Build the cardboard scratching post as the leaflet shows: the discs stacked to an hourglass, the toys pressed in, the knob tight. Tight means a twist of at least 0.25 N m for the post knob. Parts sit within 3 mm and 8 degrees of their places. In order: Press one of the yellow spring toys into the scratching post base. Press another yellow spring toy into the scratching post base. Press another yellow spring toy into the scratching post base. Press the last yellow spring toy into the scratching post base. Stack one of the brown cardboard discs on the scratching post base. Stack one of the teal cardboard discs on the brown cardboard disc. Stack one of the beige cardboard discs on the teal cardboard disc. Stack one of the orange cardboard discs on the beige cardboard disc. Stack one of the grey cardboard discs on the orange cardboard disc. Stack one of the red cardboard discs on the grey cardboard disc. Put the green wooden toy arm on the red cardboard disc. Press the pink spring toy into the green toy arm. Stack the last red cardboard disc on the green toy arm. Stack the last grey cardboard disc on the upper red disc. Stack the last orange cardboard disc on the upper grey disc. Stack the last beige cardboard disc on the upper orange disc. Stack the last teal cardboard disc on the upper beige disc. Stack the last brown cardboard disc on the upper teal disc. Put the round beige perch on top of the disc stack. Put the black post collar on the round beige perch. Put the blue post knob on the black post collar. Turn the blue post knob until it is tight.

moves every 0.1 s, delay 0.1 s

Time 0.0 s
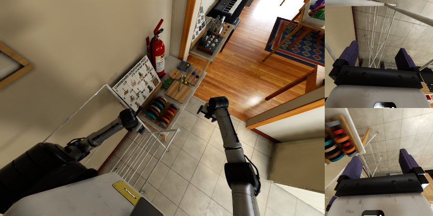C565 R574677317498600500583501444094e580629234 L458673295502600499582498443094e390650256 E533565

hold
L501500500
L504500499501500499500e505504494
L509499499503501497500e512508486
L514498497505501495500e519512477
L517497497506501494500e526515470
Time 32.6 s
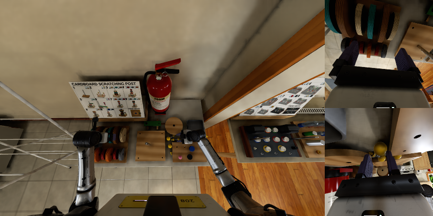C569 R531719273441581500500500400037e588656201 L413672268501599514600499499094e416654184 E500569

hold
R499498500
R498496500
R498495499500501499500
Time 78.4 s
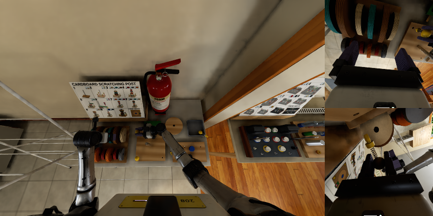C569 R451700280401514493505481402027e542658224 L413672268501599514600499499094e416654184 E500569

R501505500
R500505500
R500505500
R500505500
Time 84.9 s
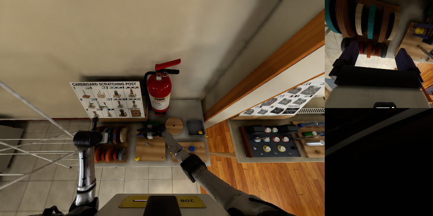C569 R451710280401514493505480402027e540656230 L413672268501599514600499499094e416654184 E500569

hold
hold
hold
R501500499500500500515
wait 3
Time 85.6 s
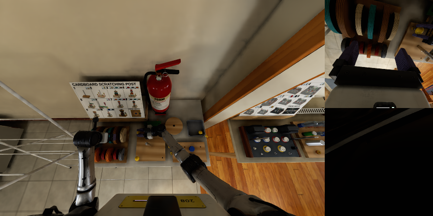C568 R451710279401514493504480402036e540656230 L413672268501599514600499499094e416654184 E500569

hold
R499500501
R503497501
R510492501
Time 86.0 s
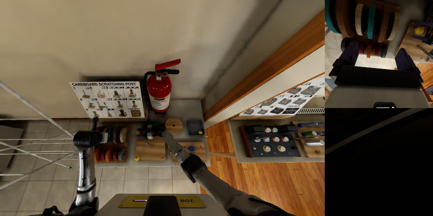C569 R451710280401514492505480402042e540656230 L413673268501599514600499499094e416654184 E500569

R515490500
R516489500
R515488501
R515487502
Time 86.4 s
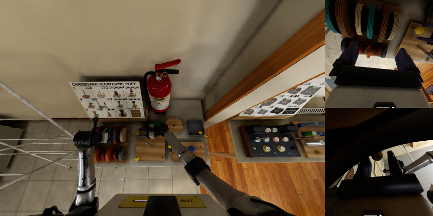C569 R457706280401514493504480402042e548658226 L413673268502599514600499499094e416654184 E500569

R512491501
R506496499
hold
hold
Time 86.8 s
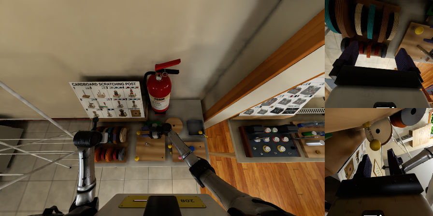C569 R462703280401514493505480402042e551659224 L413673268502599514600499499094e416654184 E500569

hold
R515491503500499500472
R530484505
R539482505
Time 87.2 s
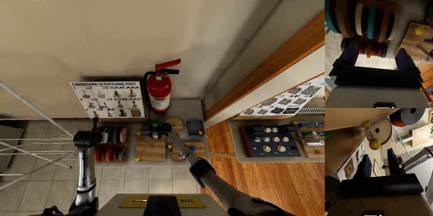C569 R465700281401514492505480402042e557659223 L412672268501599514600499499094e416654184 E500569

R539483503
R537483503
R535484503501499501500
R527490499503494499500
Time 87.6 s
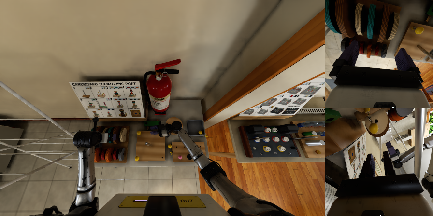C569 R482693283401514492505480402015e570659220 L413672268502599514600499499094e416654184 E500569

R517498492505488498500
R512502490506485497500
R512502490507484497500
R513503490507484497500
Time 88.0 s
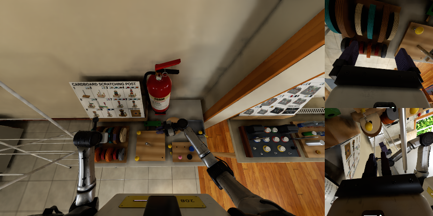C569 R489692280405519476522487403014e576658225 L413672268501599514600499499094e416654184 E500569

R513503490506485497500
R513503489506485496500
R513502489507484496500
R514503490507484497500
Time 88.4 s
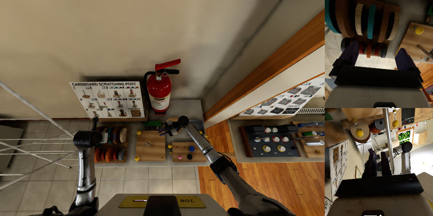C569 R495693275414527458543495410014e580656230 L413673268501599514600499499094e416654184 E500569

R514503490506485497500
R514503490506485497500
R514503490507484496500
R514503490507484496500
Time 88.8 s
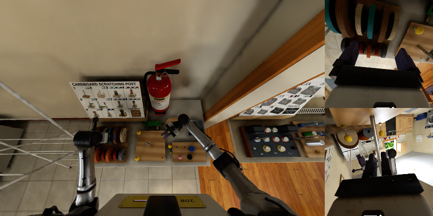C569 R502694270426535442562501422014e583653235 L413673268501599514600499499094e416654184 E500569

R513504490506484497500
R510508488506485497500
R507512487507485496500
R505514485507484496500
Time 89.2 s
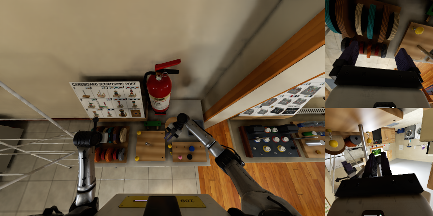C569 R507698265446547430580505440014e585652239 L413673268501599514600499499094e416654184 E500569

R504514485506484497500
R504514485506485497500
R505514485507485497500
R506514485507485496500
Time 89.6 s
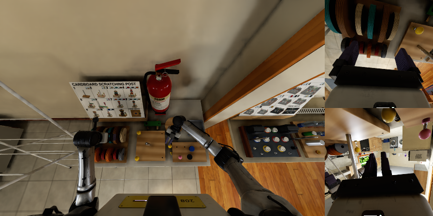C569 R509703259462555425591505458014e583652241 L413672268501599514600499499094e416654184 E500569

R506514485506485496500
R505514486506484497500
R505514486507484497500
R505513487507485497500
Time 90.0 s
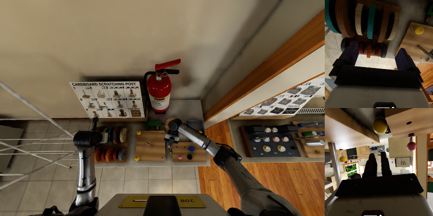C569 R512710253483563425598504481014e582651242 L413673268501599514600499499094e416654184 E500569

R506513487507485496500
R506514487507485496500
R505514488506486497500
R503508492503491498500
